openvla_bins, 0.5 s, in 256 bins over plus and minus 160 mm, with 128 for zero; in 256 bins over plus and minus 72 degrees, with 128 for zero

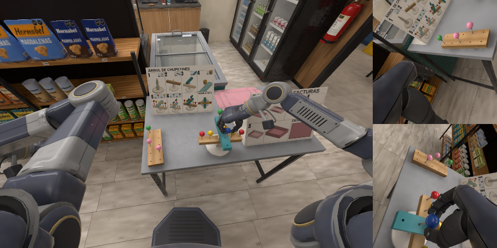R 182 27 595, 7 60 80, -98 -10 16, 23, tips 15 26 125, 23 64 126, 7 64 126, -10 41 63, -22 40 57. L -437 126 532, 0 62 79, -55 66 -52, 96, tips 15 12 123, 21 -106 124, 4 -106 125, -13 -107 122, -28 -104 102. Base. Head 0 52. Camera 1518, 0 -61 -79

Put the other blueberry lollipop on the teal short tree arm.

127 132 134 128 128 128 21 128 128 128 128 128 128 128 128 128 128 128 128 128 128 128 128 128 128 128 128 128 255 128 128 128 128 128 128 128 128 128 128 128 128 128 128 128 128 128 128 128 128
